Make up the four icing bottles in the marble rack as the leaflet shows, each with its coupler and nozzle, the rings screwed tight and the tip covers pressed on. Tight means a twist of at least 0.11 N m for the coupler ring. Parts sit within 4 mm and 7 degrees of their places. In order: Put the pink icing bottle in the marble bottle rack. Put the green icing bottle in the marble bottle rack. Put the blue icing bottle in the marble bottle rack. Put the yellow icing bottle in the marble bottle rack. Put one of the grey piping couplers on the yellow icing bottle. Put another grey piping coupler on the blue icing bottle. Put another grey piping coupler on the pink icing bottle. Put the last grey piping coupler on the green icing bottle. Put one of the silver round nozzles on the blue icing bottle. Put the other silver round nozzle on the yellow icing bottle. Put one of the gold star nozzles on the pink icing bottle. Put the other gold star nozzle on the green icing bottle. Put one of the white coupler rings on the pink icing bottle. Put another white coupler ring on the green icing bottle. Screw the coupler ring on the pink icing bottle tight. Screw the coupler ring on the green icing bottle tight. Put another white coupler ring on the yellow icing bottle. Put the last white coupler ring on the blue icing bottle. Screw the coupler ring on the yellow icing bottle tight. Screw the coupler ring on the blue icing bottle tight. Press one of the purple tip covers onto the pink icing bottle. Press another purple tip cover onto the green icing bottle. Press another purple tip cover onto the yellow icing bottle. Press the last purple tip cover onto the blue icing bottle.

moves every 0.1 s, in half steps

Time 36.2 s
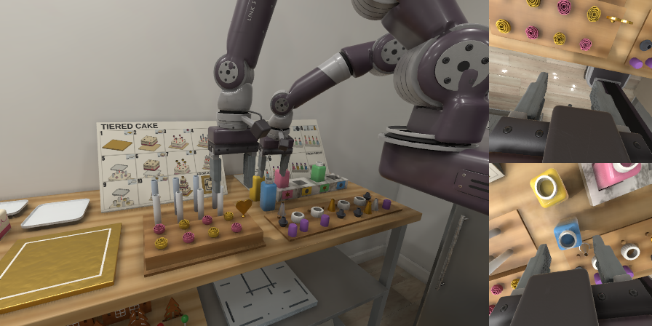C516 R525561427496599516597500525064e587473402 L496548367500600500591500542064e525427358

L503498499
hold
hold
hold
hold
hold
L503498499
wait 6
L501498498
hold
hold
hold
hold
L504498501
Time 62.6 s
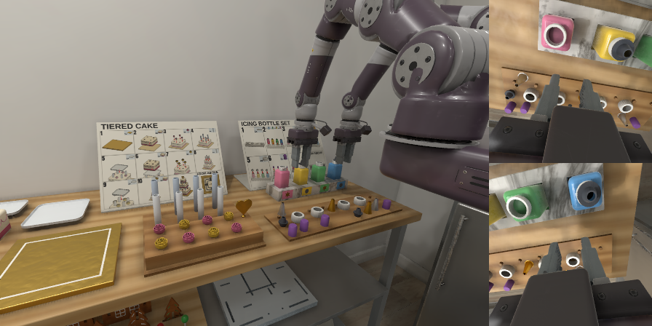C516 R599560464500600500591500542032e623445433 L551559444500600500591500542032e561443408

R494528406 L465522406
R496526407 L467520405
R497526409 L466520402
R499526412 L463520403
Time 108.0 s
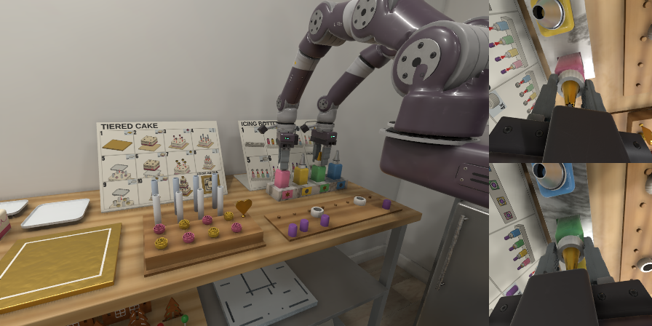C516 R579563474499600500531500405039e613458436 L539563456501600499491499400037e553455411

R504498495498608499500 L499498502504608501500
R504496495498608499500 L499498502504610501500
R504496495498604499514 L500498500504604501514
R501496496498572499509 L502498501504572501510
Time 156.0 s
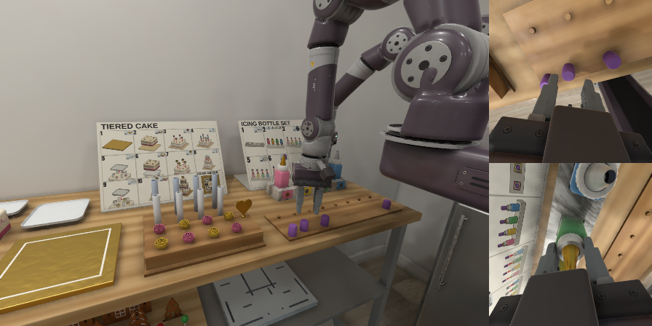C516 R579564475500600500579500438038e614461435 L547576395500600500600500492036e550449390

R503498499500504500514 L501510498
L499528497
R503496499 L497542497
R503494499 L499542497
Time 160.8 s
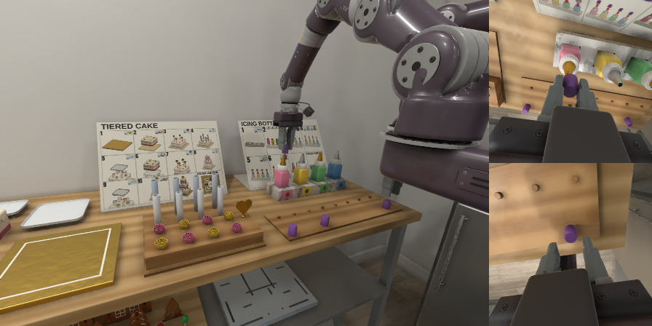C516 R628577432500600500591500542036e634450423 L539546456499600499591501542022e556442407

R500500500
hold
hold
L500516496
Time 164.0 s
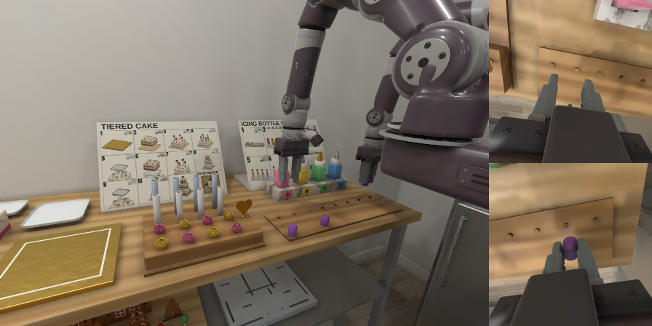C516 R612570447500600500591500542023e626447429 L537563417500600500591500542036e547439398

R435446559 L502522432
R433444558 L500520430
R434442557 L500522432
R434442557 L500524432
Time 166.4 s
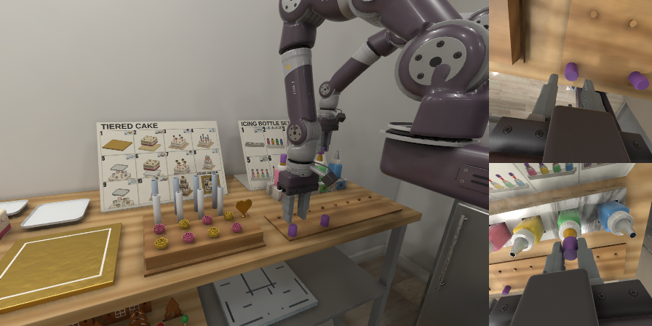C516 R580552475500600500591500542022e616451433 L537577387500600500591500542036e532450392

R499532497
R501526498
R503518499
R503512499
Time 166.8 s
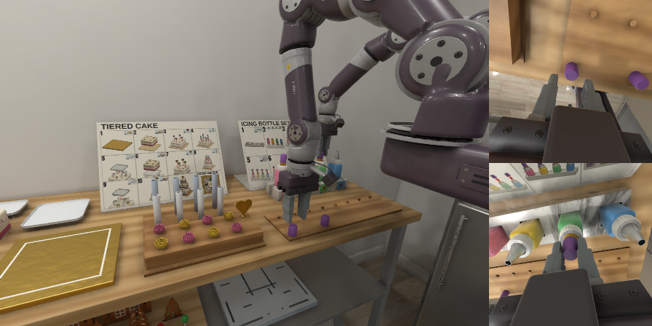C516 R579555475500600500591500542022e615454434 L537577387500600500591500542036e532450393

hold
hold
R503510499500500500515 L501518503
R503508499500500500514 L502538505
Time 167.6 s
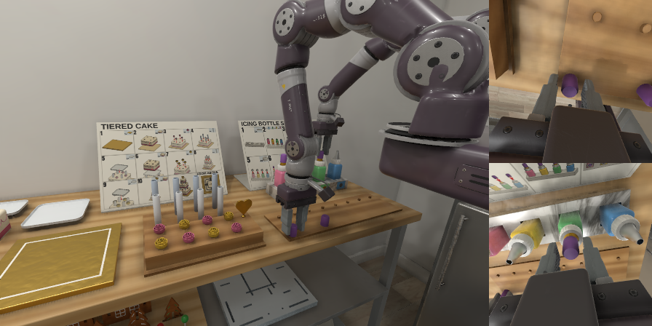C516 R579553475500600500591500542036e616454434 L537587388500600500591500542032e530460396

R499458487
R495472475 L503500499
R489494455
R485516437
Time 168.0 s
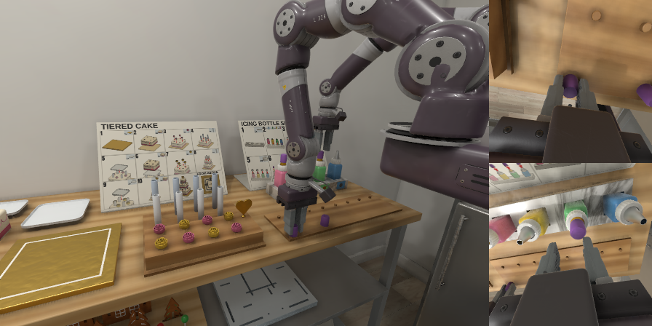C516 R577550468500600500591500542036e616448430 L537587388500600500591500542023e530461396

R485528424
R485532420 L501498498
R486532418 L495482496
R489532415 L484462492
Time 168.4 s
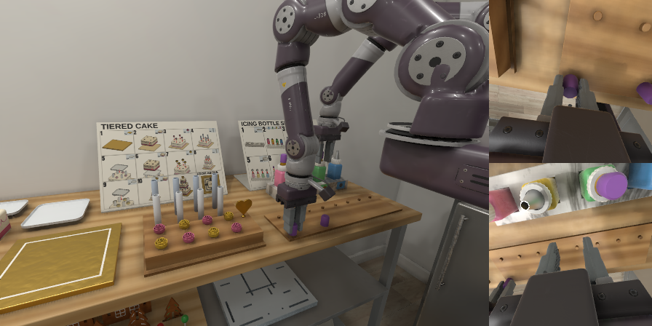C516 R574557451500600500591499542036e611448422 L536585387500600500591500542023e529460395

R488530417 L466446483
R487528420 L448438472
R486532416 L437434464
R485532413 L436436461
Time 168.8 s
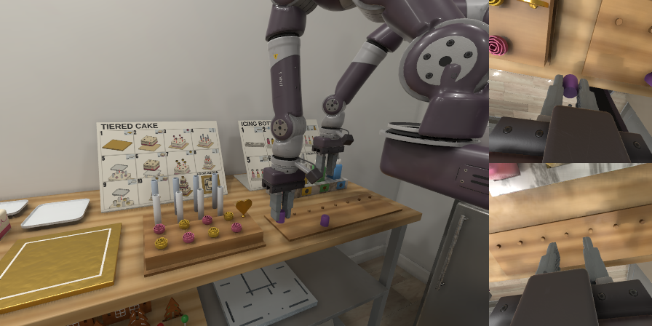C516 R571564433501600501591499542036e606449414 L525572381500600501591499542023e525447383

R485532415 L432436464
R487532420 L431436468e508446433
R489532421 L431436468e513454437
R491532420 L433438469
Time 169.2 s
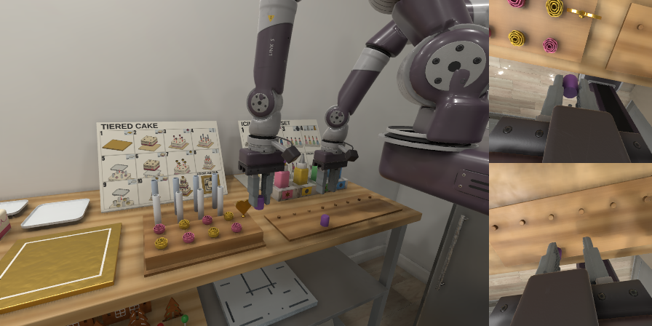C516 R567571416501600501591499542036e601453405 L510559374500600501591500542023e525435368

R489526421 L436440466
R487524427 L438442466
R489518445 L448452474
R494512464 L466470483
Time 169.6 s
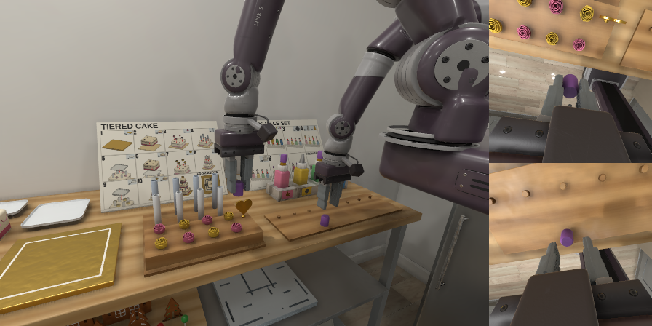C516 R565576403501600501591499542036e597457396 L498549368500600501591499542023e527428359

R499506480 L482484491
hold
L502498501
hold
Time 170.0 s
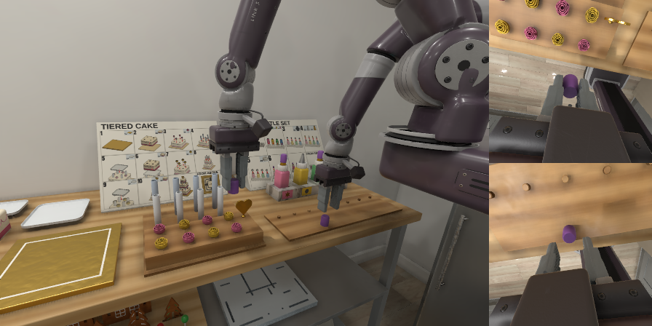C516 R564576401500600500591500542036e596457395 L496548368500600500591500542023e527428358

hold
hold
hold
R503496499
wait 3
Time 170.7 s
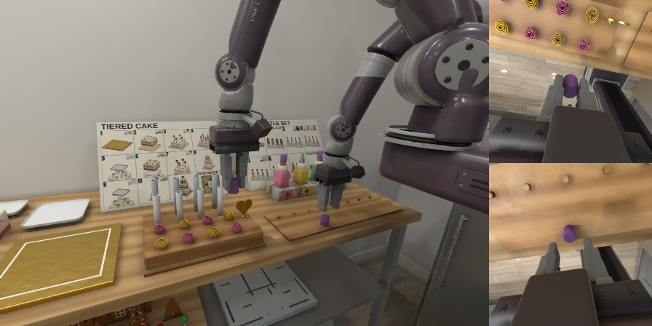C516 R564576401500600500591500542036e597457395 L496548368500600500591500542023e527428358

R500520500 L510498512
R500542500 L519496528
R501548503 L530496545
R503540503 L539496557500500500500
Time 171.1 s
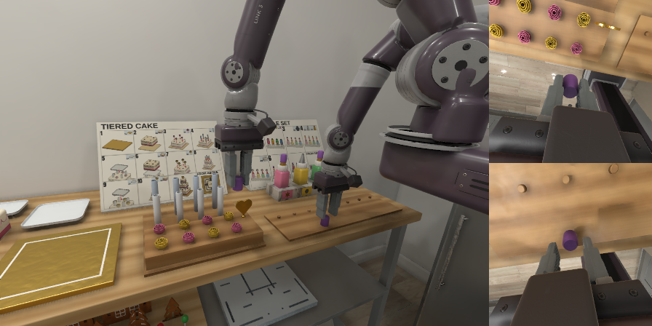C516 R564583402501600500591499542036e594463395 L499548373500600500591500542023e529427362

R504526501 L543496561
R503512499500500500464 L545496562
R501504498 L543498561
R501504498 L542498558
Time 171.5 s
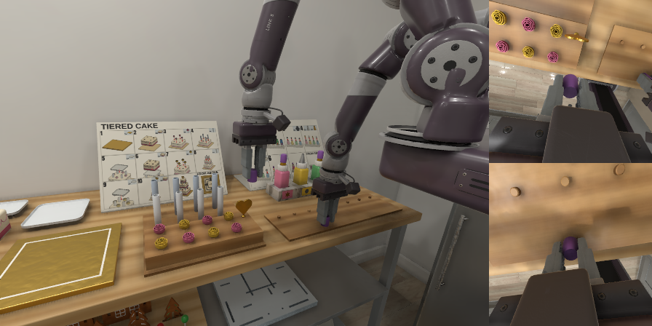C516 R564587402501600500591499542023e593467395 L507547385500600499591501542023e534427370

L543496557
L544494559
L543498561
R502500501 L542502565
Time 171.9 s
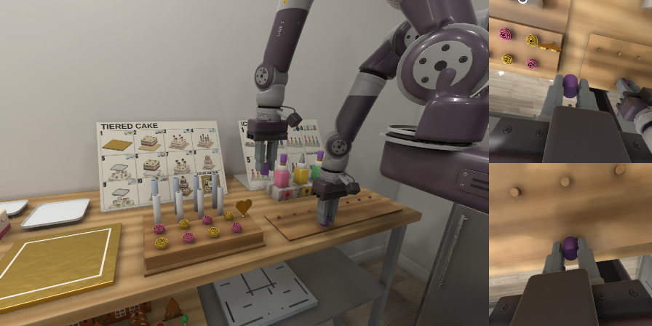C516 R564587402501600500591499542023e593467395 L516547397499600499591501542023e540427378

R507484511 L541502567
R513464528 L543498567
R527452555 L546496566
R540450577500500500500 L548494565
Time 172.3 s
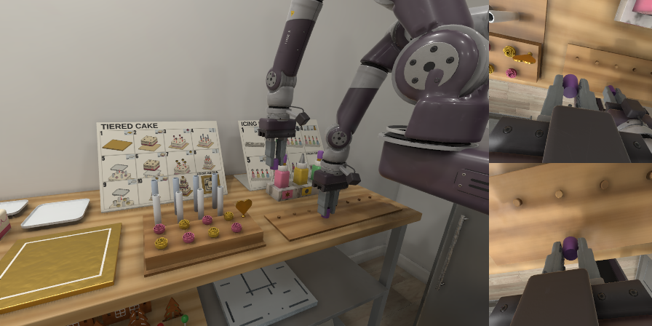C516 R566581408500600500591500542023e596461400 L525547413500600499591501542023e546429386

R542452588 L547496564
R541454592 L543498563
R541456592 L543500563
R541454592 L545496564
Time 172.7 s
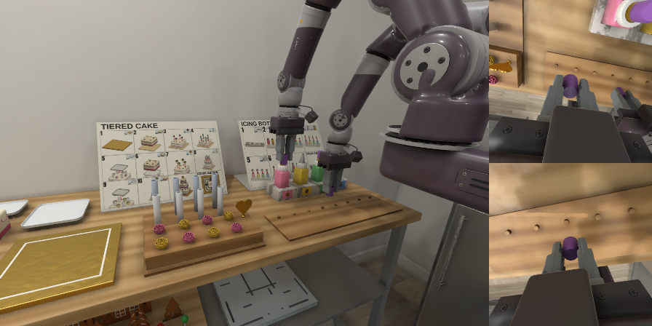C516 R574573425500600499591501542023e605453412 L533547424500600499591501543023e551431392

R541454592 L545496564
R542454594 L544498565
R542452599 L541498567
R544450600 L541496567
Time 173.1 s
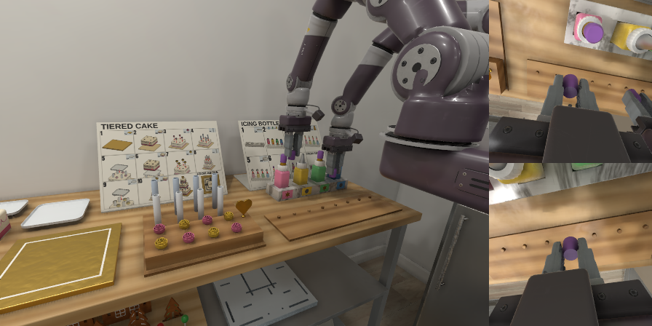C516 R582564444500600499591501542023e614448421 L542547438500600499591501542023e557435399

R545450598 L543496569
R544452593 L543496567
R544454593 L542498565
R544456593 L539498561
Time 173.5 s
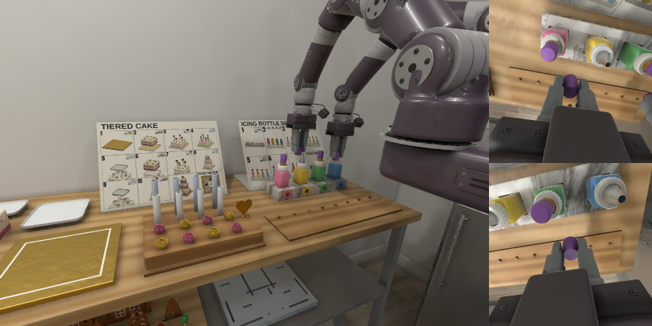C516 R592552467500600499591500542023e623445430 L552547454500600499591501542023e562440406

R540458587 L536498554
R536462575 L532498546
R525480552 L524496534
R515500529 L516494521
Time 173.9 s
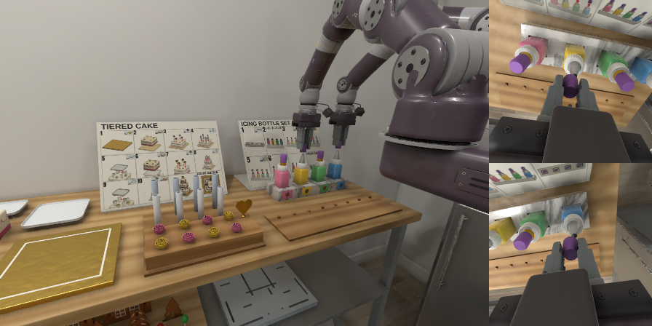C516 R599546483500600499591500542023e628445436 L558546465500600499591501542023e566445410

L508496507
L502498501
hold
hold
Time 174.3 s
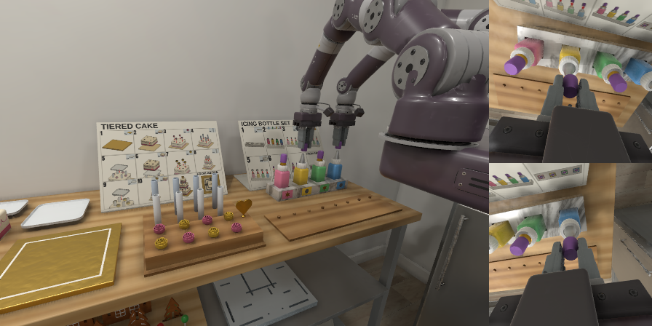C516 R600546485500600500591500542023e628446437 L559546466500600500591500542023e567446411

R501500498
hold
hold
R499498497 L499498497
hold
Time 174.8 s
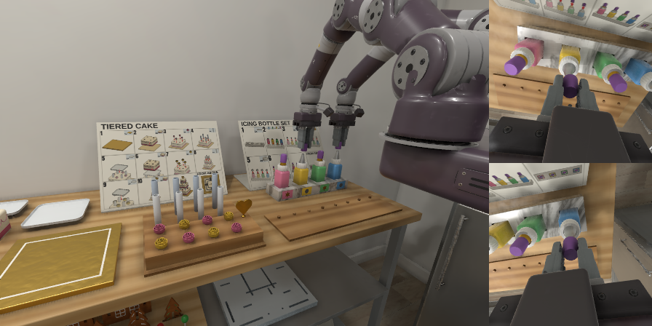C516 R600547485500600500591500542023e628447437 L559546466500600500591500542023e567446411

hold
hold
R503520499 L500518496
R503540499 L500536494
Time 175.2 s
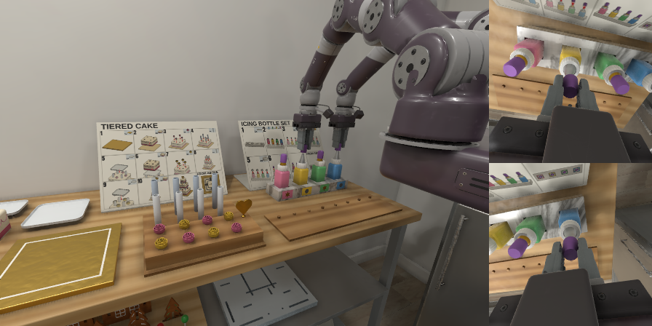C516 R600550485501600499591500542023e628448438 L559549466500600500591500542023e567447411

R502542501 L500538494
R500532500 L501528496
R501522496 L501518496
R502516494 L501514496
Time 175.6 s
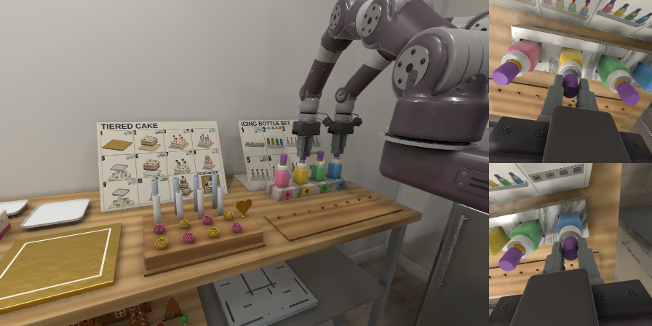C516 R600555485500600500591500542023e627452440 L559555465500600500591500542023e566451413

R501516496
hold
hold
R503514497500500500515 L500500500498500499515
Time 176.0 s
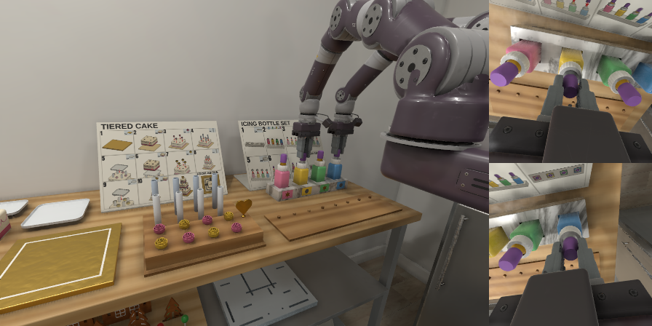C516 R600555485500600500591500542023e627452440 L559555465500600500591500542024e566452414

R504512495500500500513 L500498500500500500513
R503506497 L499496502
R502488494 L499488497500500500500
R508480479 L500474489
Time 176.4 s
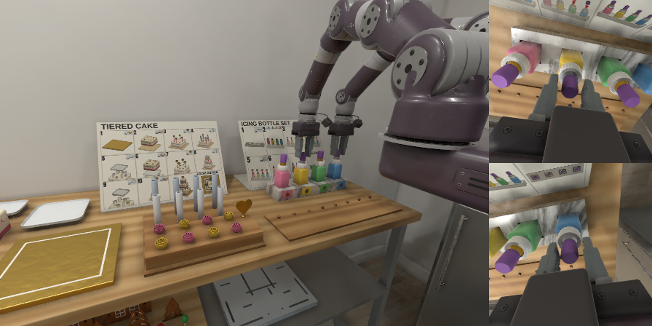C516 R600556484500600500591500542036e627452439 L559554465500600500591500542036e566451413

R513476464 L500458483
R518468451 L497448467
R522464442 L495448449
R526460437 L494460430
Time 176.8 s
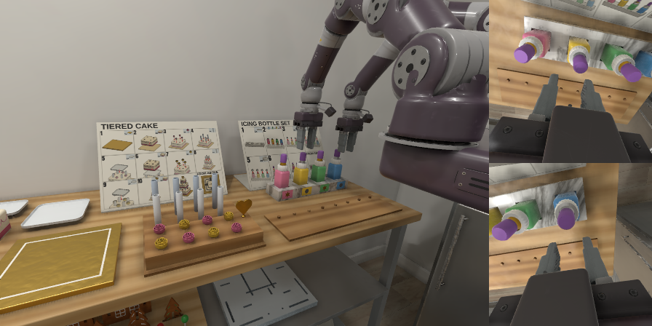C516 R604550474500600501591500542036e630443433 L558544458500600500591500542036e566441407

R528458436 L493478414
R527462438 L491488409
R525466443 L490488413
R519474456 L493490431
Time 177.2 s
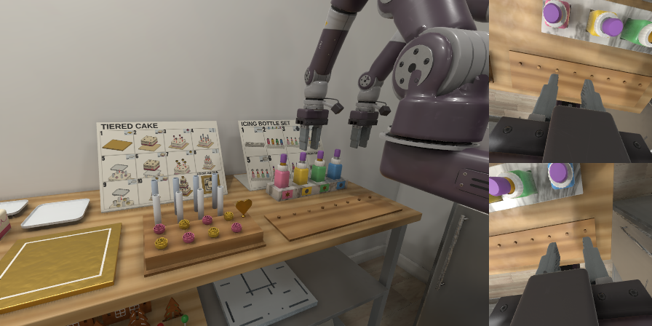C516 R610542462500600501591500542036e634433424 L556541440500600501591500542036e565431397

R512482473 L498492454
R507492488 L499496478
L499500491
hold
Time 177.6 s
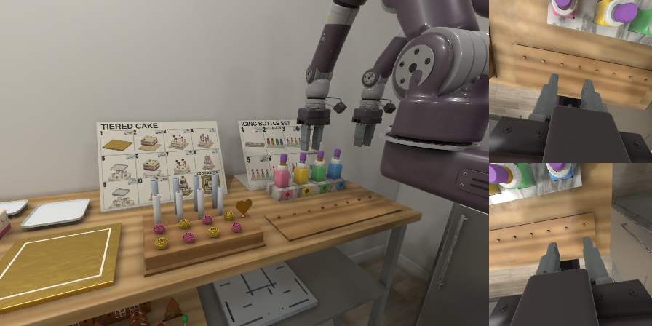C516 R611541460500600500591500542036e636430421 L556541436500600500591500542036e565428394

R501498498
hold
hold
R501496496
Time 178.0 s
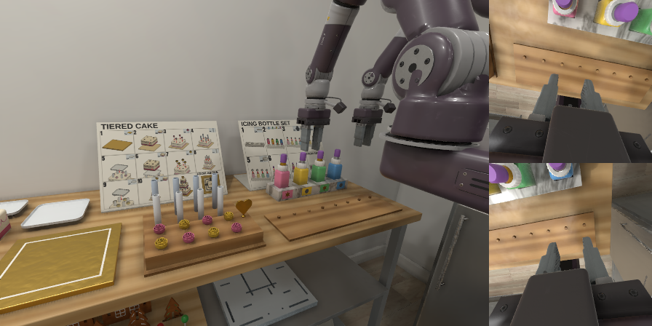C516 R611541459500600500591500542036e636430421 L556541436500600500591500542036e565428394

L503498497
hold
L501498498
hold
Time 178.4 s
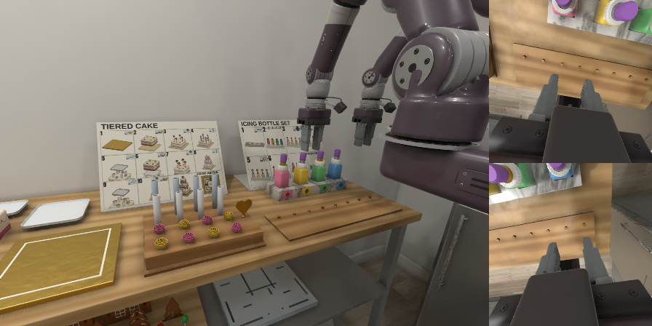C516 R611540459500600500591500542036e636430421 L556541436500600500591500542036e565428394

L501498498
hold
hold
hold
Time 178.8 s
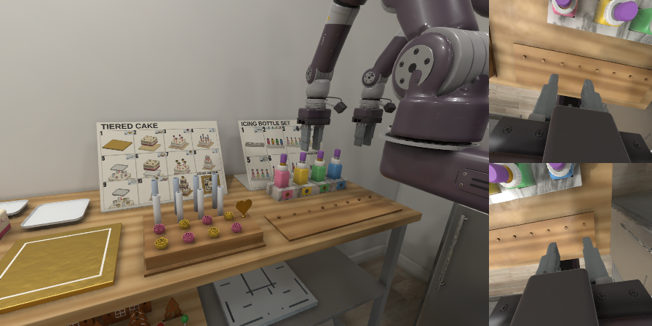C516 R611540459500600500591500542036e636430421 L556541436500600500591500542036e565428394

hold
hold
hold
hold
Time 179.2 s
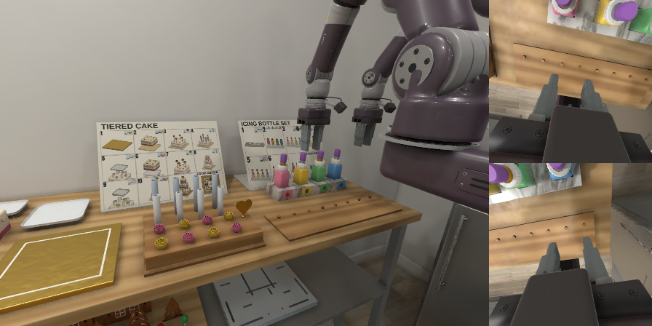C516 R611540459500600500591500542036e636430421 L556541436500600500591500542036e565428394

done
